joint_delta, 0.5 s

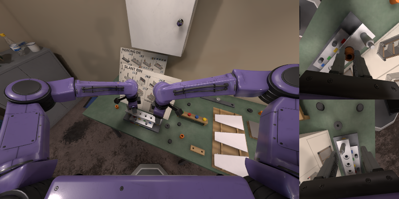R joints 116 28 63 116 -51 -81 35, 400 -57 159, 0 0 -100, -92 38 0, 56. L joints 103 30 63 99 -58 -81 5, 489 101 96, 0 1 -100, 99 13 0, 23. Torso joints 783. Base. Head 0 52. Camera 125 0 672, 62 0 -79, 0 -100 0

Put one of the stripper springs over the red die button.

R500500500499500500499500 L488498496495487517493478 B500500500
